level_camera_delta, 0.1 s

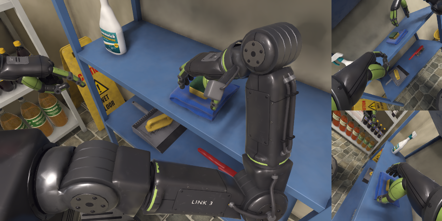R 62 365 379, -1 99 16, -69 -12 71, 80, tips 15 -1 124, 21 95 125, 4 95 126, -13 95 121, -28 96 107. L -295 377 410, 22 97 12, -85 25 -45, 0, tips 33 -78 94, 29 -110 121, 5 -40 64, -10 -38 58, -22 -37 55. Camera 938, -4 74 67, 100 5 0

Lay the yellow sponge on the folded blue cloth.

R493496468500506501499t500500500i500500500m500501499r500501500l500500500 L500500500500500500500t500500500i500500500m500500501r500500500l499500500
